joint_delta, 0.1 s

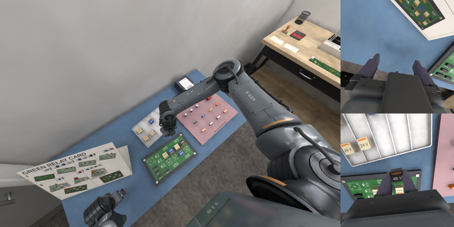R joints 77 33 -117 99 -57 -16 -28, 403 -177 946, 0 0 -100, 3 -100 0, 30. L joints -27 5 -5 125 14 -98 2, 276 250 960, 0 0 -100, 17 -99 0, 94. Torso joints 626. Base. Camera 209 -38 1737, 34 -27 -90, -61 -79 0

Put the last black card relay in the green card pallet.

R470468510567474438609491 B500500500
